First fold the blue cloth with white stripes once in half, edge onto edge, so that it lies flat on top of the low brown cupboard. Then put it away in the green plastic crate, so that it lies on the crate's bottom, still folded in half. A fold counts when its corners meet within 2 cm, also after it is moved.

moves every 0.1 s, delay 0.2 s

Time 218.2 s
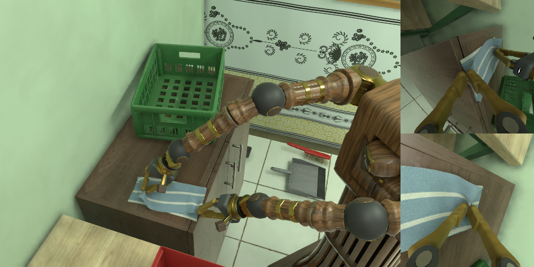C546 R453759433444583496421448532002e551671449 L499761413423558528446418520001e597687364

hold
hold
hold
hold
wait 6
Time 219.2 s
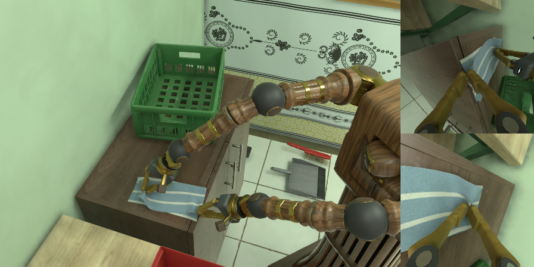C546 R453758433444583496421448532002e551671449 L499761413423558528446418520001e597687364

hold
hold
hold
hold
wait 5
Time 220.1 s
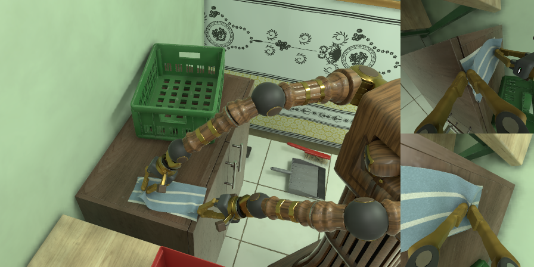C546 R453758433444583496421448532002e551671449 L499761413423558528446418520001e597687364

hold
R503496502 L505500498500500500500
R503494502 L505497499501500501500
R502490502500501502500 L505494498501501503500
R502488503501501503500 L504491498502501504500
R501488503501501503500 L503490496502502505500
R501488503502501503500 L501489497502502505500
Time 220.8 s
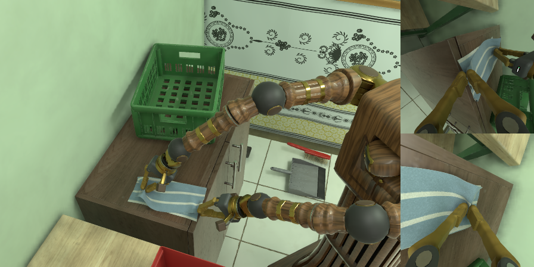C546 R453756433443582497422447532002e551669448 L498759413422555529449416519001e597687361

R501490504502501503500 L499490494502503505500
R501491503502500503500 L498491492502505505500
R500493503501500503500 L497493491502506505500
R500496502501500503500 L497496490502506505500
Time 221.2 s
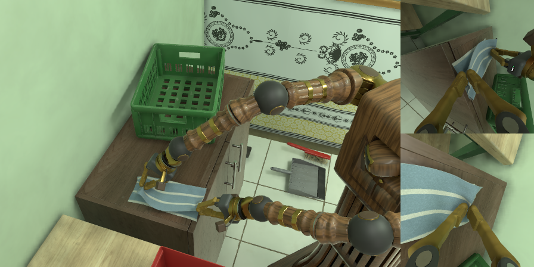C546 R452753434440580499424443531002e552668446 L497755411420549534455413519001e598690355

R500499503 L498499493502506504500
R501501503500500502500 L499501493502505504500
R501502503 L501502495
R502502503 L502503496500502502500
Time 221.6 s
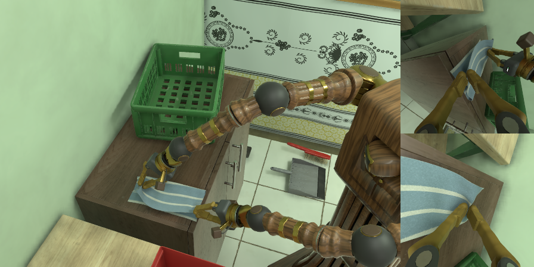C546 R451753434438579500425441531002e553668446 L495754409420545540460410520001e599694351

R503501503500501501500
L503500500500501501500
hold
hold
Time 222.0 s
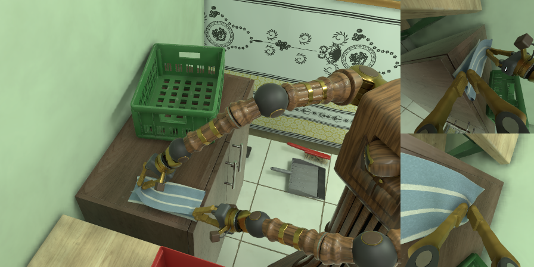C546 R450754434438578500426441531002e552669446 L495755408420543542463410520001e600698350

R503498502
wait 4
L503499500
L503499501
hold
L503499501
hold
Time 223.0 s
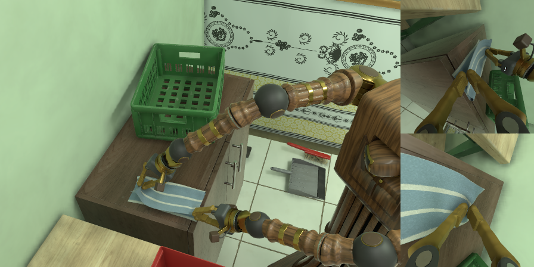C546 R450754434437578501426440531002e552670445 L495755408420542543463409520001e601699350

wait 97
R503500502 L504501500
R503502501 L504503499
R503504502 L503504499
R503505502 L503505498
